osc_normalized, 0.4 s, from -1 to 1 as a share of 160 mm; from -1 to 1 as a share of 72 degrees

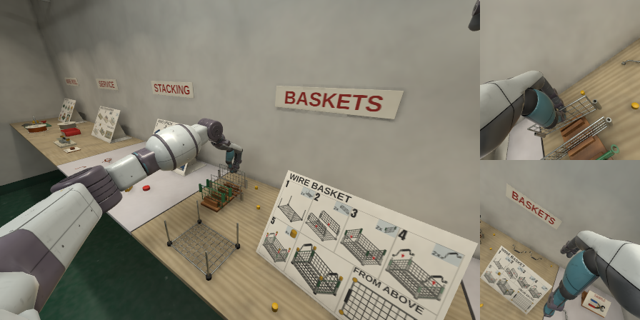R 601 -33 1482, 0 0 -100, 100 0 0, 119, tips 21 -13 152, 30 130 154, 6 130 155. L 869 573 980, 0 0 -100, -100 8 0, 0, tips 22 -49 153, 29 -64 154, 6 -65 154. Base. Head 36 25. Camera 215 55 1411, 73 54 -42, 59 -81 0

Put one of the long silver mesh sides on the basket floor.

[0.000, 0.000, 0.000, 0.000, 0.000, 0.000, -1.00, 0.000, 0.000, 0.000, 0.000, 0.000, 0.000, 0.000, 0.000, 0.000, -0.053, -0.042, 0.265, 0.000, 0.001, 0.007, 1.00, 0.000, 0.000, 0.000, 0.000, 0.000, 0.000, 0.000, 0.000, 0.000, 0.000, 0.000, 0.000, 0.000, 0.000]
